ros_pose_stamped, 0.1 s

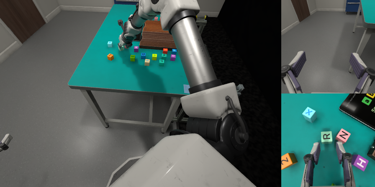R 756 -427 54, 64 -13 -75, -15 -99 4, 38. L 569 300 55, 86 -41 -29, -46 -88 -10, 96. Camera 111 -46 533, 45 -37 -81, -64 -77 0
right_pose: {position: {x: 0.7560, y: -0.4266, z: 0.0538}, orientation: {x: 0.934, y: -0.065, z: 0.347, w: 0.047}}
right_gripper: {position: 0.0378}
left_pose: {position: {x: 0.5690, y: 0.3002, z: 0.0551}, orientation: {x: 0.774, y: -0.220, z: 0.586, w: 0.100}}
left_gripper: {position: 0.0960}

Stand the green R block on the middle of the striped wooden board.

right_pose: {position: {x: 0.7569, y: -0.4269, z: 0.0532}, orientation: {x: 0.934, y: -0.065, z: 0.347, w: 0.047}}
left_pose: {position: {x: 0.5692, y: 0.3001, z: 0.0548}, orientation: {x: 0.773, y: -0.220, z: 0.586, w: 0.100}}
